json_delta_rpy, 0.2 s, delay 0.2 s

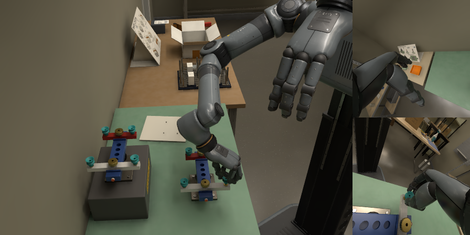R 498 -29 129, -1 1 -100, -63 78 1, 16, tips 17 29 124, 25 62 124, 6 60 124, -14 43 56. L 573 218 589, 0 0 -100, -95 -31 0, 96, tips 17 13 122, 29 -106 123, 6 -107 125, -18 -107 121. Base. Camera 982 519 875, -40 -71 -58, -85 52 -4

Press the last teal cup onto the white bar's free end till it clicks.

{"right": {"grip": 0.01}}
